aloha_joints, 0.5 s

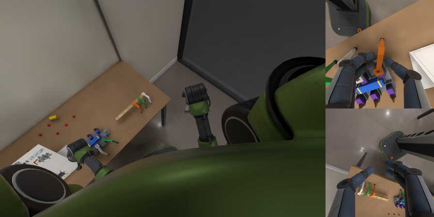R joints 0 -23 144 -16 -91 -158, 316 -247 319, -13 2 -99, -88 45 12, 25, tips 0 -22 146, 12 21 147, -12 21 147. L joints 36 -18 100 -36 -66 -118, 263 430 87, -11 -4 -99, 1 100 -4, 21, tips 0 20 146, 12 -19 147, -12 -19 147. Torso joints 845. Base. Camera 86 -18 1006, 36 -12 -93, -32 -95 0
[0.621, -0.310, 1.738, -0.633, -1.159, -2.065, 0.17, 0.000, 0.020, 0.146, 0.012, -0.019, 0.147, -0.012, -0.019, 0.147, -0.005, -0.405, 2.510, -0.280, -1.593, -2.761, 0.20, 0.000, -0.022, 0.146, 0.012, 0.021, 0.147, -0.012, 0.021, 0.147, 0.845, 0.000, 0.000, 0.000]

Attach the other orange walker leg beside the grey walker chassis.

[0.619, -0.322, 1.811, -0.618, -1.211, -2.102, 0.20, 0.000, 0.022, 0.146, 0.012, -0.019, 0.147, -0.012, -0.021, 0.147, -0.005, -0.406, 2.510, -0.280, -1.593, -2.761, 0.20, 0.000, -0.022, 0.145, 0.012, 0.020, 0.147, -0.012, 0.021, 0.147, 0.845, 0.000, 0.000, 0.000]
